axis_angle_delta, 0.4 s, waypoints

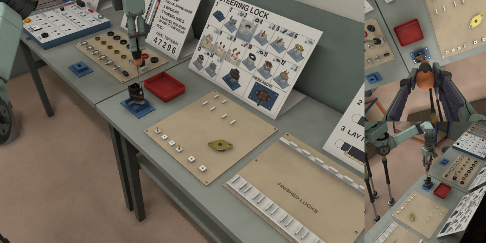R 662 -50 256, 0 0 -100, -45 -89 0, 31. Base. Camera 154 -678 682, 55 49 -68, 66 -75 0

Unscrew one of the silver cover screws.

position: -0.1 0.0 0.1; rotation: 0.00 0.00 -1.00 54.1; gripper: 2.2
base: 0.0 0.0 0.0
